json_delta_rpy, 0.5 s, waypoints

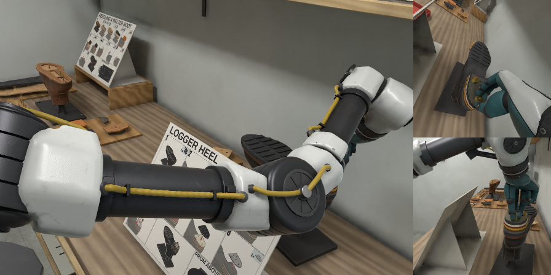R 464 -640 238, 0 0 -100, 94 34 0, 9, tips 15 34 125, 24 59 125, 6 57 126, -10 42 56, -22 41 51. Base. Camera -267 -396 658, 90 4 -44, 7 -100 4

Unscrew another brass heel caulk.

{"arm": {"position": {"x": -1.5, "y": 1.1, "z": 0.6}, "rotation": {"roll": 0.2, "pitch": -0.1, "yaw": -40.4}, "grip": 0.23, "thumb": {"thumb_x": 0.4, "thumb_y": -6.6, "thumb_z": 0.2}, "index": {"index_x": 0.3, "index_y": 7.7, "index_z": 0.3}, "middle": {"middle_x": 0.0, "middle_y": 8.8, "middle_z": -0.4}, "ring": {"ring_x": 0.2, "ring_y": -0.6, "ring_z": 3.2}, "little": {"little_x": 0.6, "little_y": -0.4, "little_z": 0.5}}, "base": {"forward": -0.2, "left": -0.2, "turn_left": 0.0}}
